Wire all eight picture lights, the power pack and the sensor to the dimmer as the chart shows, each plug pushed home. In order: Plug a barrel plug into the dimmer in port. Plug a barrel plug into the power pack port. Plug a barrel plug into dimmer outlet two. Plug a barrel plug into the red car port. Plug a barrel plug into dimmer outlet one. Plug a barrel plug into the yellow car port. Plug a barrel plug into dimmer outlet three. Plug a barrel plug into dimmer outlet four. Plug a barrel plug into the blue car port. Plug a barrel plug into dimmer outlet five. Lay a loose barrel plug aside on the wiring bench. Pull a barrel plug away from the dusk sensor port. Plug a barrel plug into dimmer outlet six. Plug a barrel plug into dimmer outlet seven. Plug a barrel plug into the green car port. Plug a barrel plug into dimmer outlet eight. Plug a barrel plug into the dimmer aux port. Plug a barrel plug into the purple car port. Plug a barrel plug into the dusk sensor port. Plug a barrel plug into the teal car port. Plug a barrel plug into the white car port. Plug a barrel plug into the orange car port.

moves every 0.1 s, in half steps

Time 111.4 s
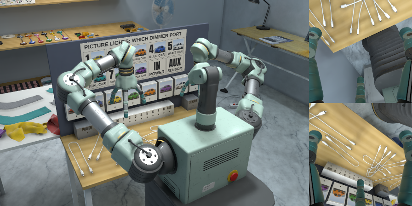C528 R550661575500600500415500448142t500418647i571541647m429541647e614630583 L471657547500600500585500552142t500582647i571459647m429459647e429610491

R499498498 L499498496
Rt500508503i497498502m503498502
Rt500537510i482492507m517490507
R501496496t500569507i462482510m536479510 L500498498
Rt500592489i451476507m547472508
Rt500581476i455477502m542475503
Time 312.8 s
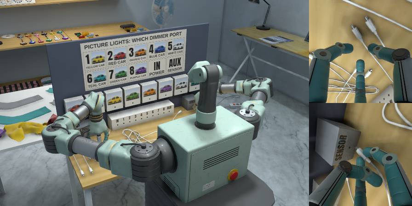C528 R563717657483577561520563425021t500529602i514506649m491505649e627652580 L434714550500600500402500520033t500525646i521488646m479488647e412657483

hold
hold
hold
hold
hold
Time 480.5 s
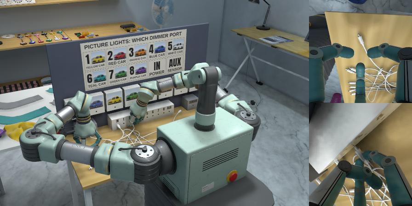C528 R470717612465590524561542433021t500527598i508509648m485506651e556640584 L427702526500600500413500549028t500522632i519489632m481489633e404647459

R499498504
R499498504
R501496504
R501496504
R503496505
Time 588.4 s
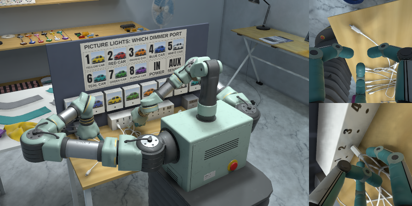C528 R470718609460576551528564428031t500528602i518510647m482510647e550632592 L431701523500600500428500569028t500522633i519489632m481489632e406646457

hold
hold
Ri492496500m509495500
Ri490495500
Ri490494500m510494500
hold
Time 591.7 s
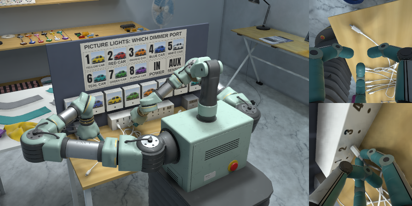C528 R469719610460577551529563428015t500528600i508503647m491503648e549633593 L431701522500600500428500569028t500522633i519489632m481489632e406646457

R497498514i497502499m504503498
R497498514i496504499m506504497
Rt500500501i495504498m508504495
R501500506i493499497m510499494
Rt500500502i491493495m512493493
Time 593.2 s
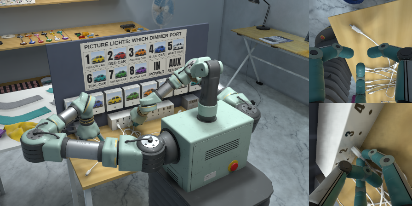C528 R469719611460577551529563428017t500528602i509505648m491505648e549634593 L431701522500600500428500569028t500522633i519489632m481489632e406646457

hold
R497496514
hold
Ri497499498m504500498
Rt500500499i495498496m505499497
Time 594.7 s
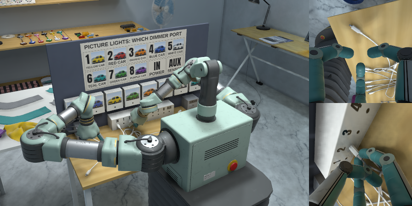C528 R469720610460576551529563428015t500528602i509500645m491500646e549633592 L431701523500600500428500569028t500522633i519489632m481489632e406646457

hold
Rt500500499i509505499m491505499
hold
Rt500500501i509506499m491506499
Ri510507500m491506499
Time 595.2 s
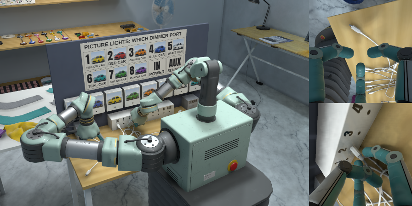C528 R470719611460576551528564428027t500529602i517504644m483505645e549633592 L431701523500600500428500569028t500522633i519489632m481489632e406646457

Ri506507501m494507501
Ri503505502m497505502
Ri500503502m500503502
Ri499502502m501501501
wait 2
R510478490i499500500 L502498499500496500500
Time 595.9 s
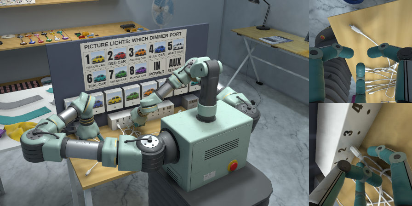C528 R470719610460576551528563428034t500529603i521511647m480511646e549633592 L431701523500600500428500569028t500522633i519489632m481489632e406646457

R519458482 L501500496500492500500
R528432469500500502500 L499502494500486500500
R532420458497500505500e532436495 L500504492500482500500
R534412450493498513500 L500506492500480500500
R535414446489498522500 L499508494500480500500
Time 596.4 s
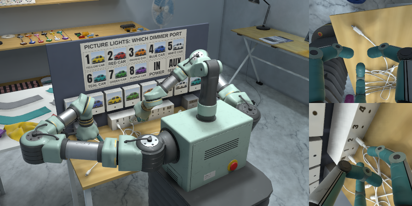C528 R475705603457575550526563427034t500529603i520511647m480511646e556621592 L430703521500600500421500561028t500522633i519489632m481489632e406647456

R535422448485498527500 L497512493500480500500
R532428452482498533500 L497516493500480500500
R529430455482498533500e582496519 L498520491500482500500
R529432455480498534500 L496524491501482502500
R526430457480496534500 L496530489501480502500
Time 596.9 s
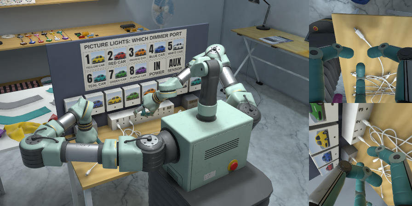C528 R481689592439569540513558420034t500529603i520511647m480511646e574618596 L429707520500600500412500548028t500522633i519489632m481489632e406649454

R526428461480496534500e581510513 L496534489500480500500
R525426465482496535500 L498540489500482500500
R524426467482498535500 L496544489500484500500
R523430470480498534500m500501500 L496546489500486500500
R520434474480498532500e564526509 L496544491500490500500
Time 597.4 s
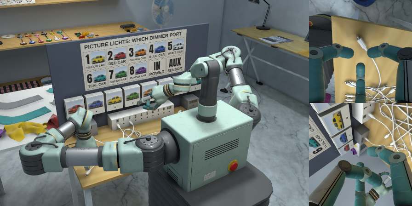C528 R486672584422556529501547412034t500528603i520511647m480511646e592621599 L428717517500600500406500535028t500522633i519489632m481489632e406655451

R517442479483496529500 L497538495500494500500
R512452484486498524500 L499532496
R509472490492498515500 L501520496500498500500
hold
hold
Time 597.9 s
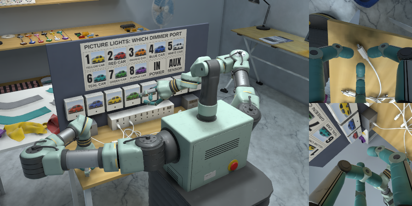C528 R488663581414545523495538408034t500529603i520511647m480512646e600625599 L427724517500600500405500532028t500522633i519489632m481489632e406657450

hold
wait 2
L502496500
hold
hold
L504508501
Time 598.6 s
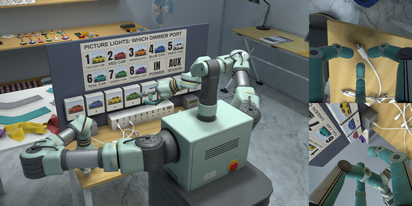C528 R488663581414545523495538408034t500529603i520511647m480512646e600625599 L427724517500600500405500532028t500522633i519489632m481489632e406657450

L504518501
L504522499
L502518499
L502512499
L502506499
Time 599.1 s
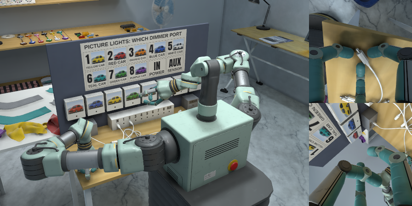C528 R488663581414545523495538408034t500529603i520511647m480512646e600625599 L427728517500600500405500532028t500522633i519489632m481489632e406659451

hold
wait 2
Lt500495499i497502500m503502500
Li496502500m504502500
Lt500495499i496502500m504502500
Lt500496500i496502500m504502500
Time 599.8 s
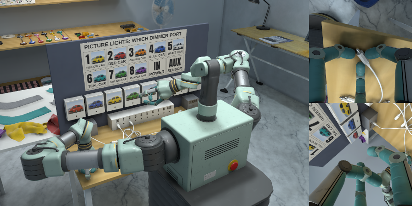C528 R488663581414545523495538408034t500529603i520511647m480512646e600625599 L427728517500600500405500532020t500518632i516491632m484491632e406659451

Li496503500m504502500
Lt500502500i496503500m500501500
Lt500500499i499501499m501501499
Lt500498498i497502497m503502497
Li498501498
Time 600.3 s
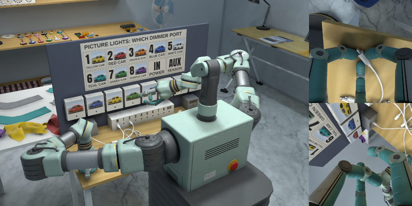C528 R488663581414545523495538408034t500528603i520511647m480512646e600625599 L427728517500600500405500532016t500517632i513492632m486492632e406659451

Lt500498499i500501499m502501499
Li500501500
Lt500498499m500501500
hold
Li499502499m500502500
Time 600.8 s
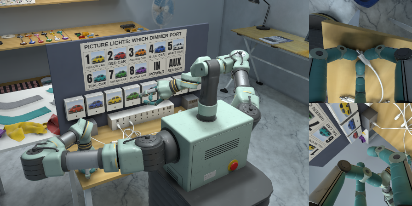C528 R488663581414545523495538408034t500529603i520511647m480512646e600625599 L427728517500600500405500532014t500516632i513492632m488492631e406659451

L502490499t500497499
L502482499
L502476499m501502499
L502474500500498502500i498502499m502502499
L502474500
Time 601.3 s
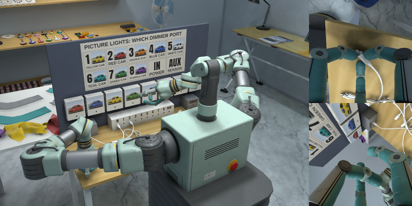C528 R488663581414545523495538408034t500529603i520511647m480512646e600625599 L427725517500600500405500532014t500516632i512493632m487493632e406658450

L502476500t500497499
L502482499
Li498503499m502503499
Lt500497498
hold
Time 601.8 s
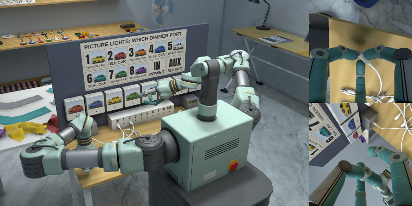C528 R488663581414545523495538408034t500529603i520511647m480512646e600625599 L427722517500600500405500532013t500516632i512493632m488493632e406657450

Lm502503498
L502496500
R499500498500498500500 L501482502500502500500
R495502497500496500500 L503464505500504500500e498478510
R491504496500492500500 L506442512500508500500
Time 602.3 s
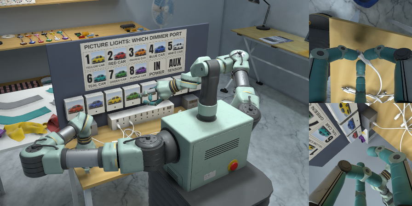C528 R487664581413545522496538408034t500528603i520511647m480512646e600626600 L427720517500600500405500533013t500516632i512493632m488493632e406656451

R489504495500490500500 L509430516500512500500
R489502495500490502500 L509426525502518500500
R487502495500490502500 L510430529501526502500
R487504495500488500500e493502503 L509440533503530505500
R487502495500488500500 L508452535503534507500
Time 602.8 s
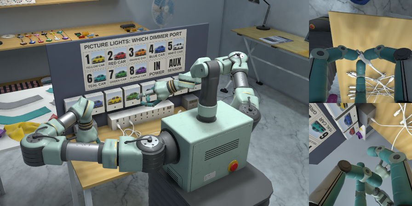C528 R483665580412545515504538407034t500529603i520511647m480512646e598628600 L429705523498600501412498547013t500516632i512493632m488494632e406648456

R487502495500488500500 L508462535504534507500
R487504493500490500500 L506468534506534510500
R487504493500490500500 L507472532508534510500
R487504493500490500500 L505474532510534510500
R487504495500488500500 L507476530512532511500
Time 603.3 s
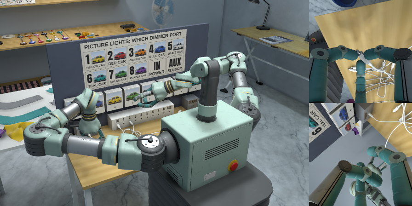C528 R480666578411545507512538408034t500529603i520511647m480512646e597628600 L430698531492599507428490568013t500516632i512493632m488494632e406643463

R487504495500488500500 L507478530512532511500
R487504495500488502500 L507480530512532509500
R487504493500490502500 L505482530512534509500
R487506493500490500500 L505482530513534507500
R487504495500490500500e484490498 L506482528515532508500
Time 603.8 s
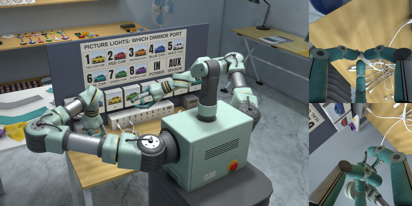C528 R476668577411545499519538409034t500528603i520511647m480512646e594629601 L430694539488598518449478583013t500516632i512493632m488494632e407641464

R485504494500488500500 L508484528515532508500
R487504495500488500500 L510484527515532508500
R487506493500488500500 L512484529515532506500
R487504495500490500500 L512482529515532506500
R485504492500490500500 L512482529516532504500t500496498i499503499
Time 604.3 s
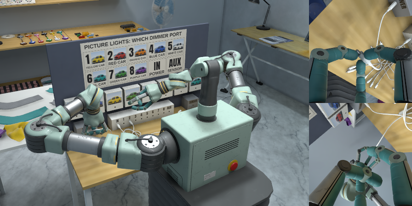C528 R473670576411545491528537411034t500529603i520511647m480512646e591626600 L432691546490594532472466590013t500516632i512493632m488494632e407642464

R487502493500490500500 L514482530516532504500
R487504493500488500500 L516482530516532502500
R487504495502488500500 L516484530516532502500
R487504495500488500500 L516484530516532502500
R487504495500490500500 L518484531518532500500
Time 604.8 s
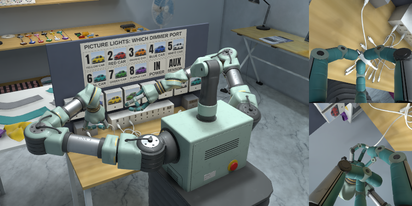C528 R469671575412545484535538414034t500529603i520511647m480512646e587622599 L435688553498589545496455589013t500515632i512493632m488494632e406644464

R485504492500490500500 L518484531519532498500
R487504493500490502500 L520486529519532498500
R489502493500490502500 L520488529519532498500
R493502496 L521488532519532498500
R497500497500496500500 L521488532517532496500
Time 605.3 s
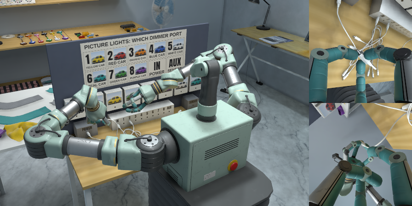C528 R466672573413544477541538417034t500529603i520511647m480512646e581617597 L439685561511582556517443580013t500515632i512493632m488493632e406647464

L521488532518530494500
L523490532518530494500
L522490530518530494500
L520492527516526493500
L518494521512522493500
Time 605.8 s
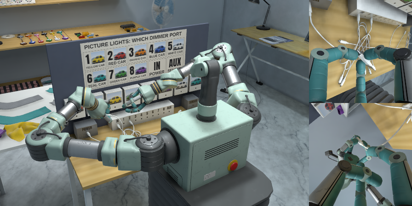C528 R466672574414545476542537417034t500528603i520511647m480512646e580616596 L444683568529573561532432566013t500515632i512493632m488493632e406652466

L511494513
L507496506504506499500
L504496501
hold
hold
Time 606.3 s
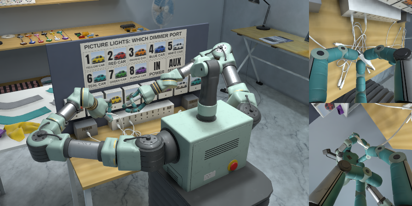C528 R466672573414545476542537417034t500529603i520511647m480512646e580616596 L445683570534571562534429562013t500515632i512493632m488493632e406653467

hold
hold
hold
R501500496
hold
hold
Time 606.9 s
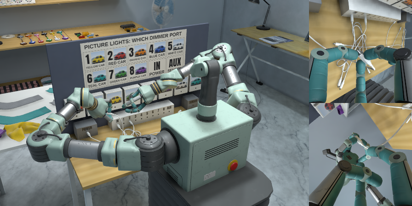C528 R465672573414545476542537417034t500529603i520511647m480512646e580616596 L445683570534571562534429562013t500515632i512493632m488493632e406653467

hold
hold
R495502495
R485506494
R473512494
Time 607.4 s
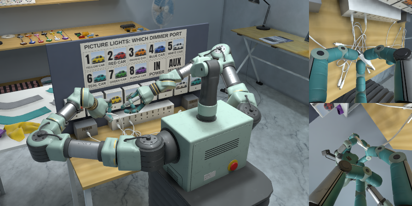C528 R464673573414545476542537417034t500529603i520511647m480512646e579617596 L445683570534571562534429562013t500515632i512493632m488493632e406653467

R464516494
R459518492
R459518492
R461516493
R463514493500502500500
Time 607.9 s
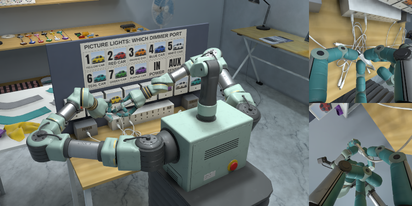C528 R454678572414545476542537417034t500528603i520511647m480512646e570623597 L445683570534571562534429562013t500515632i512493632m488493632e406653467

R467512492
R475510494
R484506496
hold
hold
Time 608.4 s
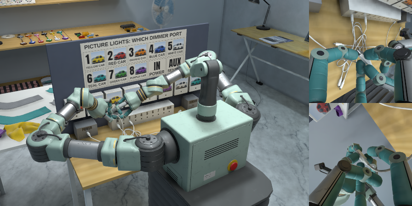C528 R449680571414545477542537417034t500529603i520511647m480512646e564626596 L445683570534571562534429562013t500515632i512493632m488493632e406653467

hold
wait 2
Ri495497501m505497501
hold
hold
Ri495497501m505497501
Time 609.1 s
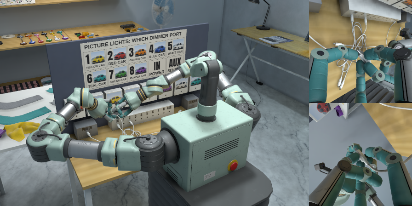C528 R449680571414545477542537417028t500529603i516509648m484509648e564626596 L445683570534571562534429562013t500515632i512493632m488493632e406653467

Ri495497500m505497500
Ri494497500m505497500
Ri493496498m506497499
Ri493496498
Ri491495496m507497499
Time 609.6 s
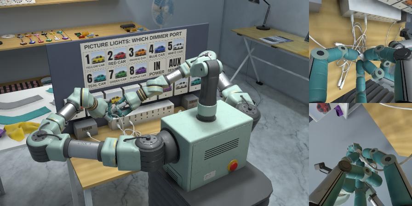C528 R449680571414545477542537417022t500529603i511506648m486507649e564626596 L445683570534571562534429562013t500515632i512493632m488493632e406653467

Ri490496495
Ri489496494
Ri488497495
Rt500500499i488497494
Lt500498498i499502499
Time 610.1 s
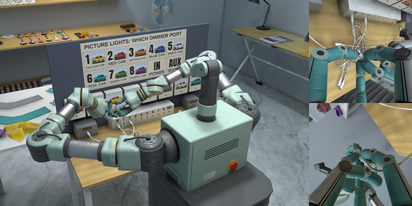C528 R449680571414545477542537417021t500529603i510505648m486507650e564626596 L445683570534571562534429562013t500515632i513493632m488493632e406653467

Lt500499500i500501500m500501500
Lt500501500i501500500m499500500
Lt500502500i502499500m498499500
Lt500504500i503498500m496498500
R503496497 Lt500505500i504497500m495497500
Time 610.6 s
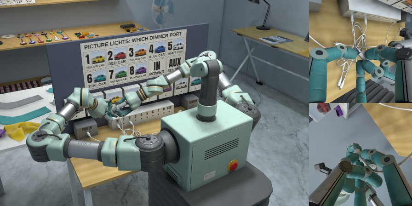C528 R449680571414545477542537417020t500528602i509504647m485507651e564626596 L445683570534571562534429562017t500518632i514493633m487493632e406653467

Lt500506500i505497499m495497500
Li504497500
Lt500501501i502498500m497498501
hold
Lt500499500
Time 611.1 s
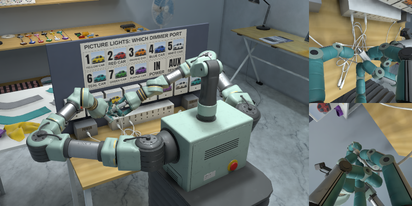C528 R449680571414545477542537417020t500529602i508503646m485507651e564626596 L445683570534571562534429562028t500523633i519489632m481489633e406653467

hold
hold
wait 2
L495498503
L488498507
L477496509
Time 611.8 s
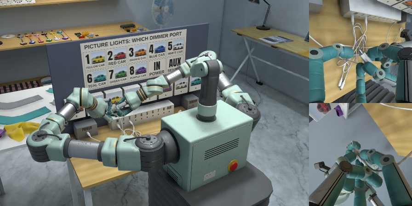C528 R449680571414545477542537417020t500529602i508503646m485507651e564626596 L444683571534571562534429562028t500522632i519489632m481489633e406653467

L472494508
L468486505
L469480499
L473474492
L479472485
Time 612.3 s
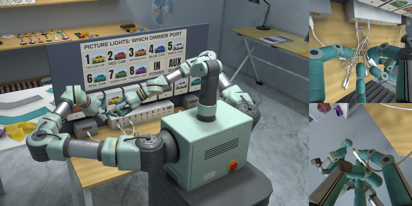C528 R449680571414545477542537417020t500528602i508503646m485507651e564626596 L437680572534571562534429562028t500522632i519489632m481489633e406652466

L482468481
L487468478
L492472480
L498478481
L501486488
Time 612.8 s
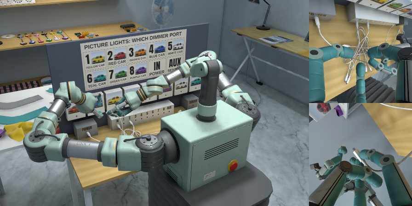C528 R449680571414545477542537417020t500529602i508502646m485507651e564626596 L434674567534571562534429562028t500522632i519489632m481489633e406650463

hold
hold
hold
hold
L494494488496492501500
L484490474491482504500
